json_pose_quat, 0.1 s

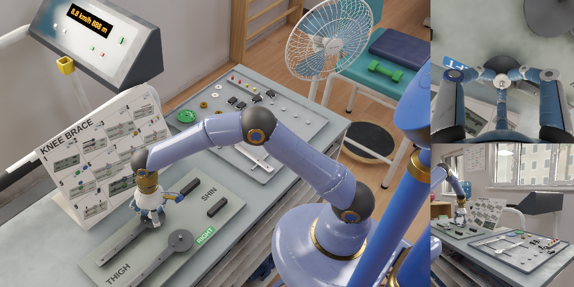R 535 292 38, 0 0 -100, -1 100 0, 25, tips 0 -21 132, 17 9 132, -18 9 132. Base. Camera -87 742 1138, 44 -53 -72, -76 -65 1
{"arm": {"position": [0.535, 0.292, 0.038], "rotation": [0.002, -0.003, 1.000, 0.001], "gripper": 0.025, "thumb": [0.000, -0.021, 0.132], "index": [0.017, 0.009, 0.132], "middle": [-0.018, 0.009, 0.132]}, "base": [0.000, 0.000, 0.000]}

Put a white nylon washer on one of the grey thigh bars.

{"arm": {"position": [0.535, 0.292, 0.036], "gripper": 0.010, "thumb": [0.000, -0.019, 0.131], "index": [0.014, 0.007, 0.130], "middle": [-0.015, 0.007, 0.130]}}
